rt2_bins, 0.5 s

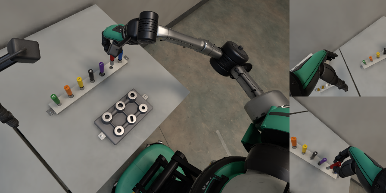R 611 -138 155, 0 0 -100, 100 0 0, 8, tips 15 35 124, 24 57 125, 5 59 125, -10 42 56, -22 42 51. L 587 201 316, 0 0 -100, -100 0 0, 96, tips 15 12 123, 21 -106 124, 4 -106 125, -13 -107 122, -28 -104 102. Camera 344 137 664, 12 -41 -90, -73 -65 20

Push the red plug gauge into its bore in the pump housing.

0 81 164 132 128 128 128 255 129 135 124 127 125 126 128 126 126 127 129 128 128 128 128 128 128 128 128 128 128 0 128 128 128 128 128 128 128 128 128 128 128 128 128 128 128
